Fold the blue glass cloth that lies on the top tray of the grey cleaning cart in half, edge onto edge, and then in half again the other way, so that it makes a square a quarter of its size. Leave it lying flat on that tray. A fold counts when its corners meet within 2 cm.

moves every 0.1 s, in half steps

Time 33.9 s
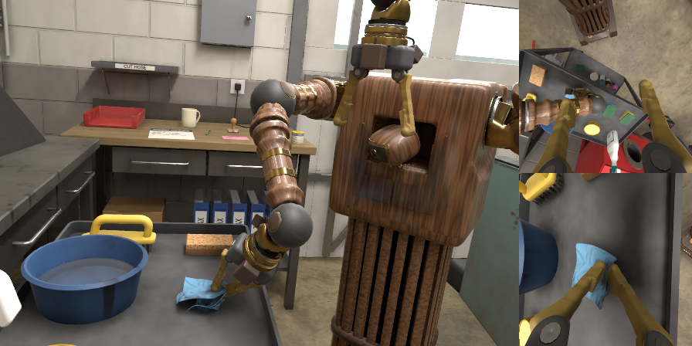C515 R491606426449578537582557492003e513518471 L549524419500600500580499440100e624450441

hold
R504500504500500498500
hold
hold
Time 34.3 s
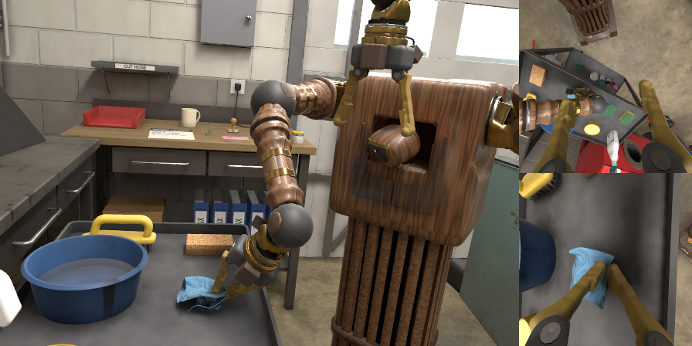C515 R491606426450579536583556492003e513518471 L549524419500600500580500440100e624450441

hold
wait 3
R498480504497506490500
R494460503496514478500
R488442501491526465500e473514514
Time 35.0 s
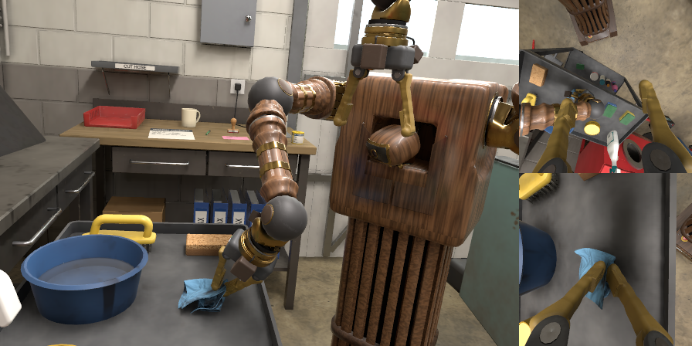C515 R491603426457582537586550488003e512517472 L549524419500600500580500440100e624450441

R488434501490540457500
R490438499486552455495
R498448502486560455500
R506458501486564459500
